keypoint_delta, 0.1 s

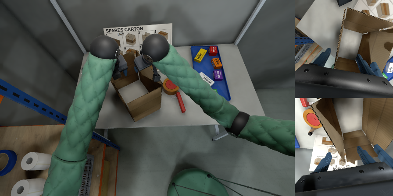R -42 529 428, -23 89 40, -86 0 -50, 80. L -173 530 367, -11 98 18, 86 0 51, 80. Base. Camera 845, -5 90 44, 100 6 0

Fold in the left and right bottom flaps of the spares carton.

R511503467499497504499498504 L487498543508504484508503484 B500500500
